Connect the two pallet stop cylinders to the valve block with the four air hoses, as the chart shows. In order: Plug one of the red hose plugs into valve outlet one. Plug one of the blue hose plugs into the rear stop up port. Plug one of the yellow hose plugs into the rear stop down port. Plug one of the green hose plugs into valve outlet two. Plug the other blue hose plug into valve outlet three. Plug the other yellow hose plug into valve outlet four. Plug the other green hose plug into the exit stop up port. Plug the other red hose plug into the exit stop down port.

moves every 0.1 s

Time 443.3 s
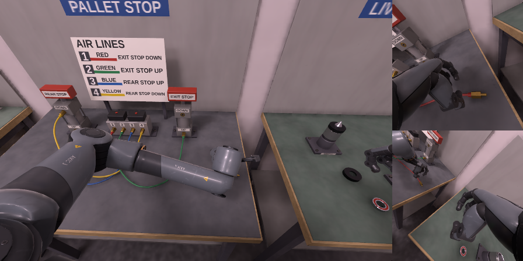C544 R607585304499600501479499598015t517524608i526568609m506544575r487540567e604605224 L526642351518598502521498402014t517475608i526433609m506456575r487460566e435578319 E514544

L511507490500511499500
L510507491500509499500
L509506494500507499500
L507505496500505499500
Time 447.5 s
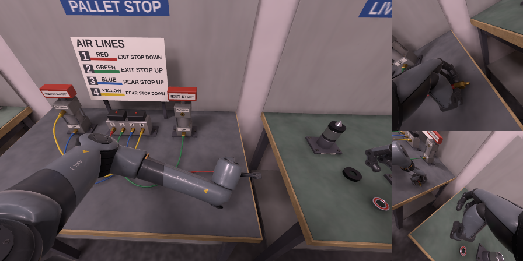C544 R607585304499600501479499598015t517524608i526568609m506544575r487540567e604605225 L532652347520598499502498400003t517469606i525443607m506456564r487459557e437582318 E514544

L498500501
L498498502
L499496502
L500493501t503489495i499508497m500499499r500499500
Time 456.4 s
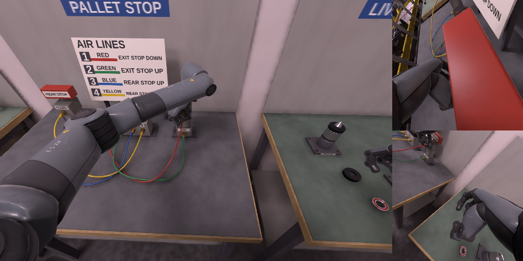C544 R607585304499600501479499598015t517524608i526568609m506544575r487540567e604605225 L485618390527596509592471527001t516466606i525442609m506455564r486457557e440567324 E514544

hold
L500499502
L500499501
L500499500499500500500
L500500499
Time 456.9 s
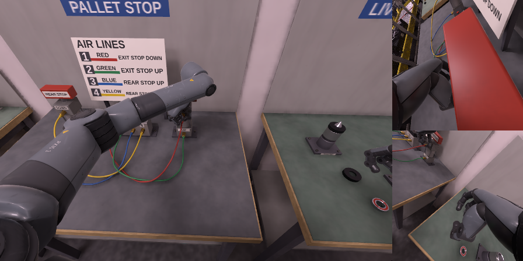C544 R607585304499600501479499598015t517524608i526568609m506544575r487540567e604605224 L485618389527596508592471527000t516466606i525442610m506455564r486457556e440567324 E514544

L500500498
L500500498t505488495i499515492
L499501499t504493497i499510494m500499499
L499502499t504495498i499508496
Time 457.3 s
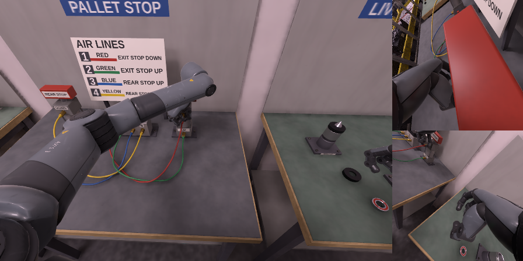C544 R607585304499600501479499598015t517524608i526568609m506544575r487540567e604605224 L485618389527596508592472527001t516467607i525442610m506455564r486457556e439568324 E514544

hold
L500500500t503493497
hold
hold
L500500500
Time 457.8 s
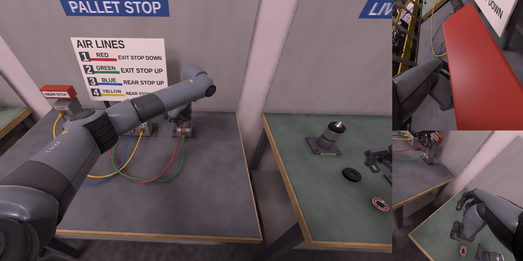C544 R607585304499600501479499598015t517524608i526568609m506544575r487540567e604605224 L485619389527596508592472527003t517468607i525443610m506454563r486457557e439568323 E514544

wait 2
L501500500
hold
L500500501
L499499501
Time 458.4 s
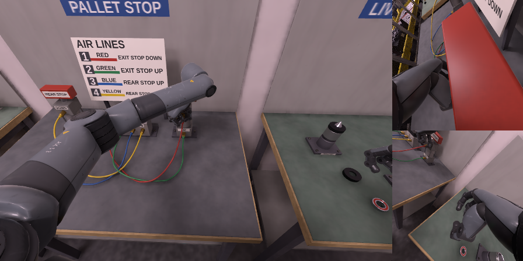C544 R607585304499600501479499598015t517524608i526568609m506544575r487540567e604605224 L485619389527596508592472527003t517468607i525443610m506454563r486457556e439568324 E514544

L499499501
L500499501
L500499502
L500499502
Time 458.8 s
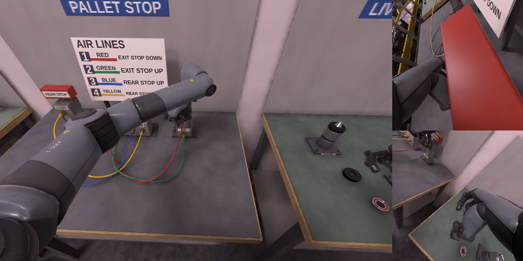C544 R607585304499600501479499598015t517524608i526568609m506544575r487540567e604605224 L485619389527596508592472527003t517468607i525443610m506454563r486457556e440568324 E514544

L500499502t503492497i499509495
Lt503491497i499511494m500501501
Lt503489496i499512493
Lt504488495i499513492
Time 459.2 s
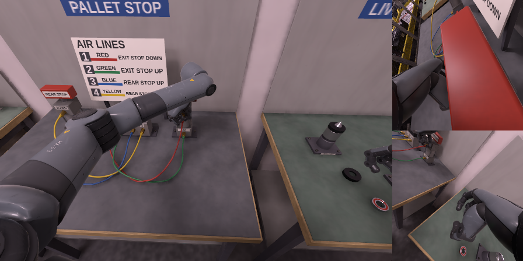C544 R607585304499600501479499598015t517524608i526568609m506544575r487540567e604605224 L485618390527596508592472527002t517468607i525443610m506455563r486457557e440567324 E514544

Lt504486494i499514491
Lt505485493i499515490
hold
L500499502
hold
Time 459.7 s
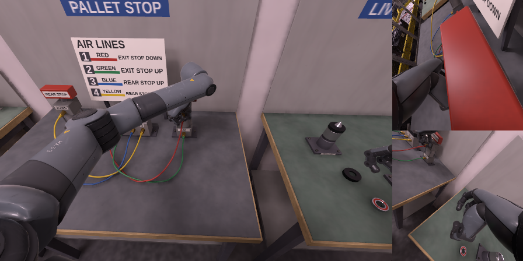C544 R607585304499600501479499598015t517524608i526568609m506544575r487540567e604605224 L485618390527596508592472527001t516467607i525443609m506455564r486457557e440567324 E514544

L500498502
L500498503
L500497503
L500497503
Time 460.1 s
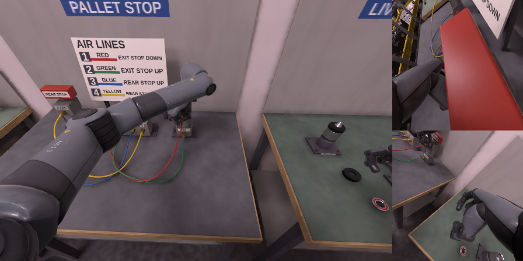C544 R607585304499600501479499598015t517524608i526568609m506544575r487540567e604605224 L485618390527596508592472527001t516467607i525443609m506455564r486457557e440567324 E514544

L500497504
hold
L500498504
L500498504
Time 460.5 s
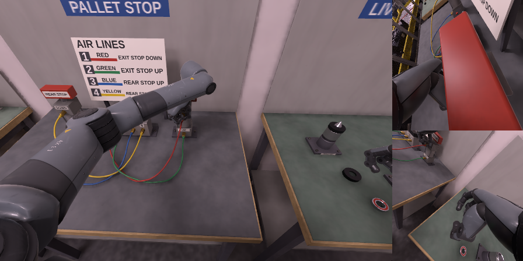C544 R607585304499600501479499598015t517524608i526568609m506544575r487540567e604605224 L484618391527596508592472527001t516467607i525443609m506455564r486457556e441567324 E514544

L500497504
hold
hold
hold
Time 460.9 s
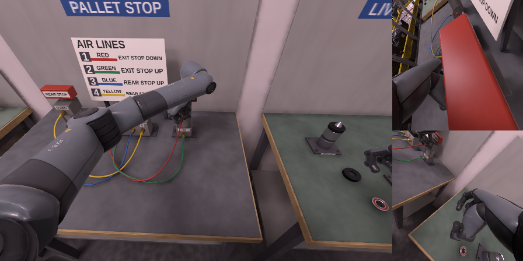C544 R607585304499600501479499598015t517524608i526568609m506544575r487540567e604605225 L484617391527596508592472527001t516467607i525443609m506455564r486457557e441567324 E514544

hold
L501498504
hold
L502498505
hold
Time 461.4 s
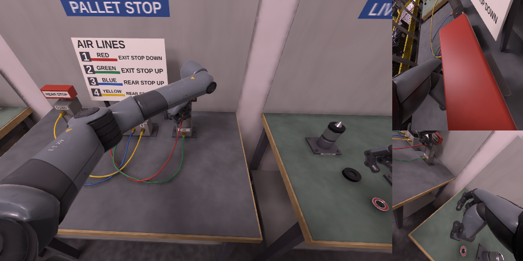C544 R607585304499600501479499598015t517524608i526568609m506544575r487540567e604605225 L485617391527596507592472527001t516466607i525443610m506455564r486457556e442567325 E514544

L501499505
hold
hold
L501499503
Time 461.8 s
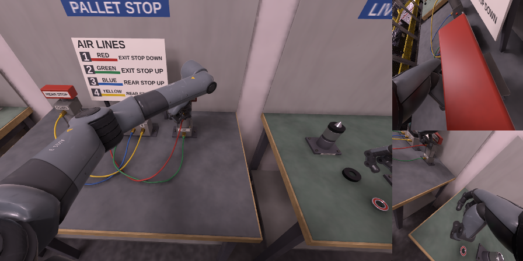C544 R607585304499600501479499598015t517524608i526568609m506544575r487540567e604605225 L485617392527596508592472527001t516466607i525443610m506455564r486457557e442567325 E514544

L501499501i499516489
L501499500
L501499500t504489495i499513492
L501499500t501496499i499505498
Lt500501500i500499500
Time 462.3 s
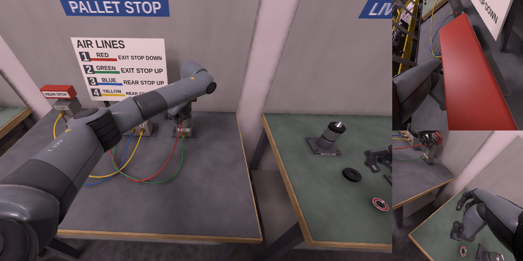C544 R607585304499600501479499598015t517524608i526568609m506544575r487540567e604605224 L485617391527596508592472527001t516467607i525442610m506455564r486457557e441567324 E514544

Lt500501500i500499500
Lt500502500i500499500
Lt500502500i500499499
Lt500506501i501494499m500500502r500501502
Lt501505501i501493499m500501506r500501505
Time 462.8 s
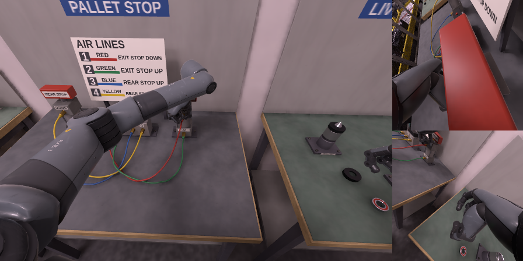C544 R607585304499600501479499598015t517524608i526568609m506544575r487540567e604605224 L485617391527596508592472527007t516470607i525438610m506455564r486457557e441567324 E514544

Lt501502500i501494499m500500506r500501505
L500500499i500499500m500500506r500501505
Li500501500m500500506r500501505
L499500498r500501504
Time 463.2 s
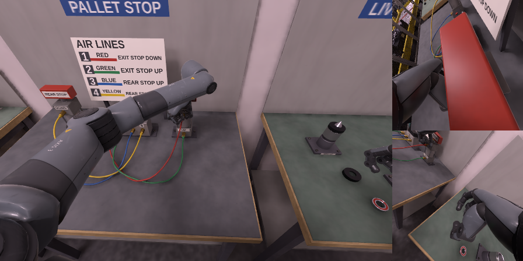C544 R607585304499600501479499598015t517524608i526568609m506544575r487540567e604605224 L485617391527596508592472527011t517472608i526434609m506456572r487459563e441567324 E514544

L499500497500499500500r500501503
L499500495r500501502
L500500494
L500500494500499500500
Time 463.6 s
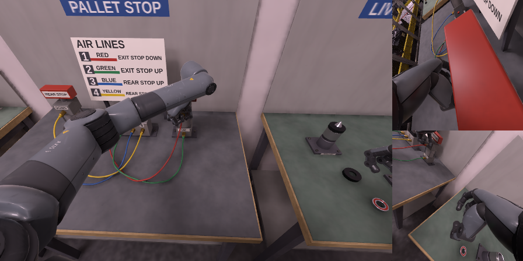C544 R607585304499600501479499598015t517524608i526568609m506544575r487540567e604605224 L485617389527596508592472528010t517472607i526434609m506456574r487460567e439568324 E514544

L499500495
hold
L500500499
hold
hold
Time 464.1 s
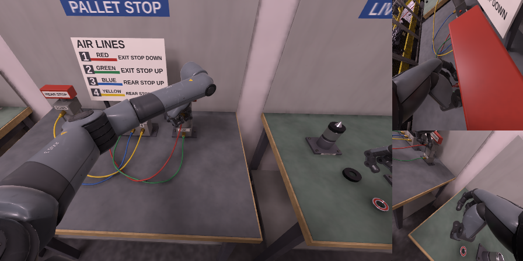C544 R607585304499600501479499598015t517524608i526568609m506544575r487540567e604605224 L485617387527596508592472529010t517472607i526434609m506456574r487460567e438568323 E514544

hold
L500500500t500496500i499505500
L500501500
L500500501i499505500
L500500502i499505500
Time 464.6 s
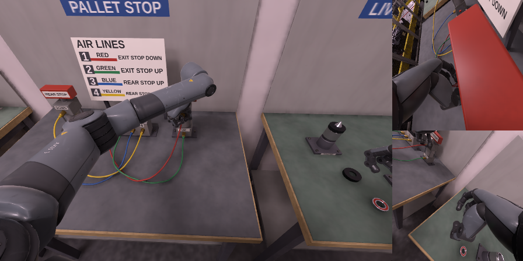C544 R607585304499600501479499598015t517524608i526568609m506544575r487540567e604605224 L485618388527596508592472529004t517469608i525439609m506456574r487460567e438568323 E514544

L501499503t500499500i499505500
L501500503t500499500i499505500
L501499504t500497500i500500499
L501499504t501501500i500502499
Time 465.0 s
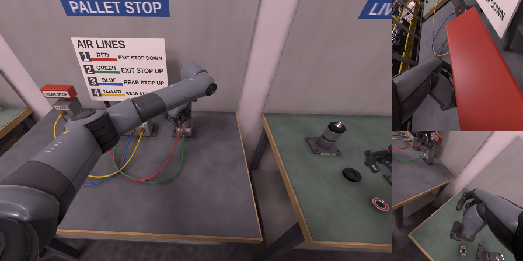C544 R607585304499600501479499598015t517524608i526568609m506544575r487540567e604605225 L485617389527596508592472529002t517468608i525441610m506456574r487460567e440568324 E514544

L501499505t501495498i499508496m500500499r500500499
L501500505t502490495i499514492m500500497r500500497
L502500504t503485492i499517489
Li499516490m500500497r500500497
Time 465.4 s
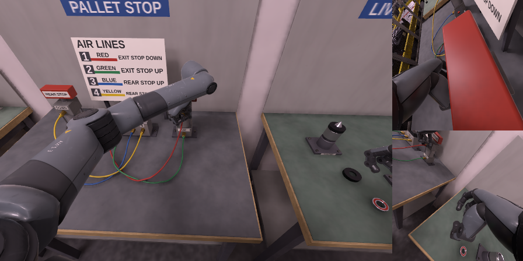C544 R607585304499600501479499598015t517524608i526568609m506544575r487540567e604605224 L485617390527596508592472529001t516467607i525442609m506456572r487460564e441567324 E514544

L501499504m500500497r500500497
L501499505t504486494m500500497r500500497
Lm500500497r500500497
Lm500500497r500500497
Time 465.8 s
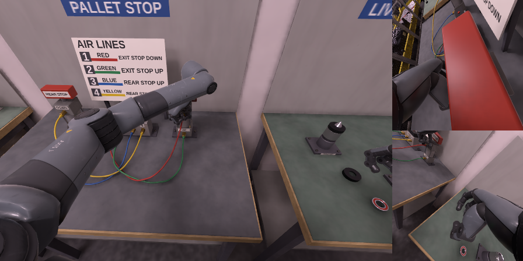C544 R607585304499600501479499598015t517524608i526568609m506544575r487540567e604605225 L485617391527596508591472529000t515466607i525442609m506456569r487460561e442567325 E514544

hold
Lm500500497r500499497
hold
hold
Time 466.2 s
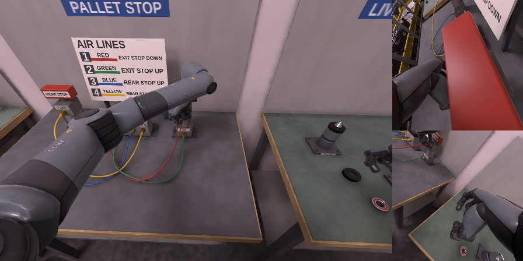C544 R607585304499600501479499598015t517524608i526568609m506544575r487540567e604605225 L485617391527596508591472529000t515466607i525442609m506456565r487459558e442567325 E514544

L501499503m500499498r500499499e499495502
L500499502
L500499501
L500500500t504490496i499513493r500499500
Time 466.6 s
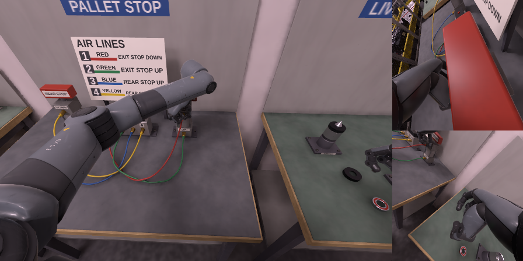C544 R607585304499600501479499598015t517524608i526568609m506544575r487540567e604605225 L485617390527596509591472529001t515466607i525442609m506455563r487458557e440566324 E514544

Lt501496499i500505498r500499500
Lt499500500i500499500m500500501r500501500
Lt500501500r500501500
Lt500502499i500499499
Lt500503499i500499499
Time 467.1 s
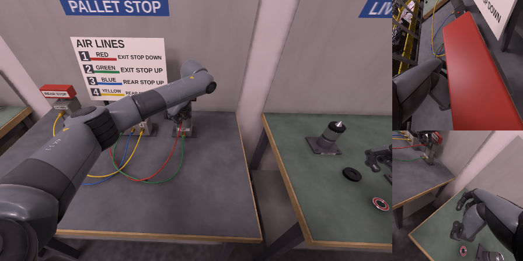C544 R607585304499600501479499598015t517524608i526568609m506544575r487540567e604605225 L485617390527596509592472529004t515468607i525440610m506455564r487458557e440566324 E514544

Lt500506501i500495499m500501501r500500502
Lt501504500i500495499m500501505r500501505
Lt502502501m500500506r500501507
Li500499500m500500506r500501506
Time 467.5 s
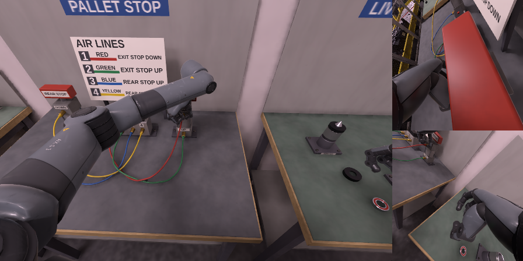C544 R607585304499600501479499598015t517524608i526568609m506544575r487540567e604605225 L485617390527596508592472528010t516472607i526435609m506456568r487459561e440566324 E514544

Lm500500506r500500505
L499500498i500501500r500500503
L499499496m500500503r500500502
L499499496
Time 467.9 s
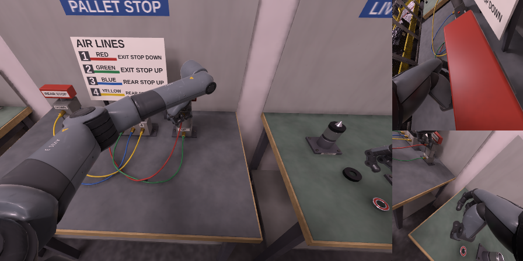C544 R607585304499600501479499598015t517524608i526568609m506544575r487540567e604605224 L485617389527596508592472529010t517472608i526435609m506456574r487460566e439566324 E514544

L500500496m500500501
L501501496
hold
L500500499
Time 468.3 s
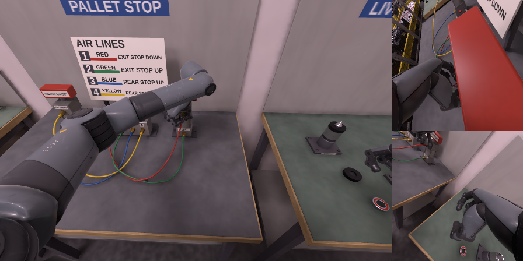C544 R607585304499600501479499598015t517524608i526568609m506544575r487540567e604605225 L485617388527596509592472529010t517472608i526435609m506456575r487460566e438567324 E514544

L500500499t501498500i500503500
Lt501496500i500505500
hold
Lt500497500i500505500
Li500505500
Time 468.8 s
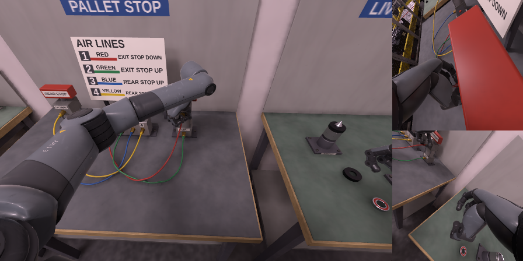C544 R607585304499600501479499598015t517524608i526568609m506544575r487540567e604605225 L485617388527596508592472529004t518468608i525440609m506456575r487460566e438567324 E514544

Lt500498500i500505500
Lt500497500i500501500
Lt500499500i500499500
Lt501496498i500505497m500500499r500500499
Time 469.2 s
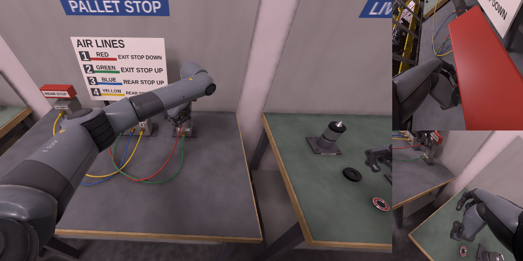C544 R607585304499600501479499598015t517524608i526568609m506544575r487540567e604605225 L485617388527596508592472529001t517467608i525442609m506456575r487460566e438567324 E514544

Lt501491495i499511494m500500497r500500497
Lt501491495i499512493
Li499510495m500500497r500500497
Lt502491496i499510495m500500497r500500497
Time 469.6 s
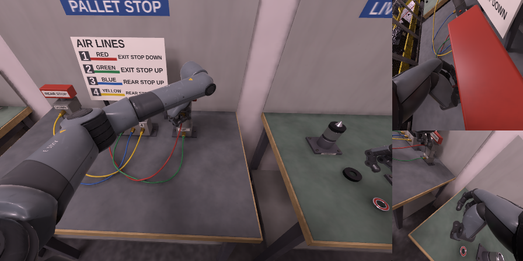C544 R607585304499600501479499598015t517524608i526568609m506544575r487540567e604605224 L485617388527596508592472529000t517465607i525445608m506456572r487460563e438567324 E514544

Lt502489495i499511494m500500497
Lt502488494i499513492m500500497r500500497
Lt503486493i499514491m500500497r500500497
L501499501m500500497
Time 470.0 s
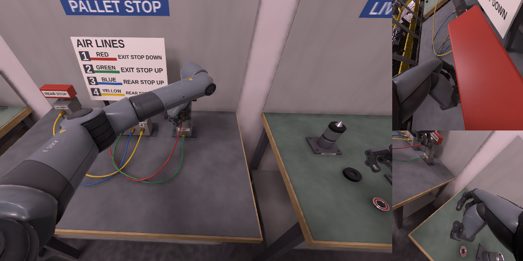C544 R607585304499600501479499598015t517524608i526568609m506544575r487540567e604605224 L485617388527596508591472529000t517465607i525445609m506456568r487460559e438567324 E514544

L501499503m500500497r500499498
Li499515491m500500497r500499498
L501499504
L501499505
